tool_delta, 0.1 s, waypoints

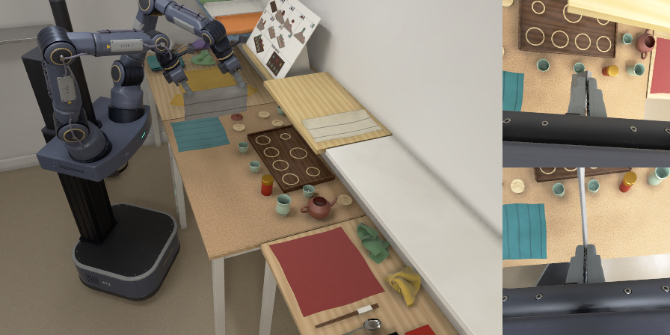R -205 777 1324, 41 91 10, 34 -5 -94, 2. L -12 776 1394, 46 89 -2, 34 -20 -92, 2. Base. Camera 1993, 2 65 76, 100 -3 0

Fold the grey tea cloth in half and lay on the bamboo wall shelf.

R516505473505501503498 L514507473498500499498 B499500500
